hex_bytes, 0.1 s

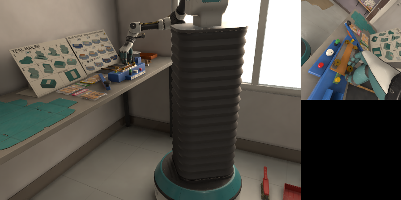R -176 414 1704, 0 100 1, -58 1 -82, 30, tips 15 24 124, 24 70 125, 7 69 125, -10 41 66, -21 39 60. Base. Camera 1277, -2 38 92, 100 5 0

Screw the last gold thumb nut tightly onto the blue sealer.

8038038027FE7FD5A4BEC8008198008007E68008007E6800800800800800800800800800800
